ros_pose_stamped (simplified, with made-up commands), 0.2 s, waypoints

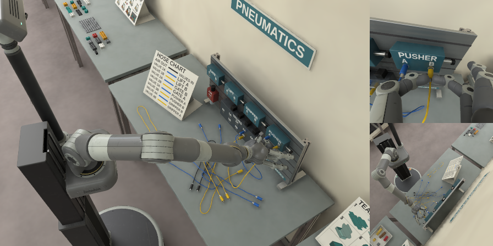R 877 -71 277, 87 21 -45, 28 -96 9, 6, tips 0 -17 159, 30 94 176, 0 12 161, -30 94 176. Base. Camera 299 -835 1515, 14 63 -76, 97 -24 -2
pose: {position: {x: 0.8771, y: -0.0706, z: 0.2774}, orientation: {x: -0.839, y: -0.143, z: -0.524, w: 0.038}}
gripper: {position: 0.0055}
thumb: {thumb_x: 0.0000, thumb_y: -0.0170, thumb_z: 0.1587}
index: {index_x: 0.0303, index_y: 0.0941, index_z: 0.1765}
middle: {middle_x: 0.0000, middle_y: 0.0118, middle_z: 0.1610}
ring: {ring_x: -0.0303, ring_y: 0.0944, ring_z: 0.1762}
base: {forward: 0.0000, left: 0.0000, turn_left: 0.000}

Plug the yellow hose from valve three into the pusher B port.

pose: {position: {x: 0.8808, y: -0.0686, z: 0.2786}, orientation: {x: -0.798, y: -0.140, z: -0.584, w: 0.051}}
gripper: {position: 0.0000}
thumb: {thumb_x: 0.0000, thumb_y: 0.0050, thumb_z: 0.1426}
index: {index_x: 0.0303, index_y: 0.0940, index_z: 0.1765}
middle: {middle_x: 0.0000, middle_y: -0.0211, middle_z: 0.1340}
ring: {ring_x: -0.0303, ring_y: 0.0934, ring_z: 0.1762}
base: {forward: 0.0001, left: 0.0000, turn_left: 0.000}
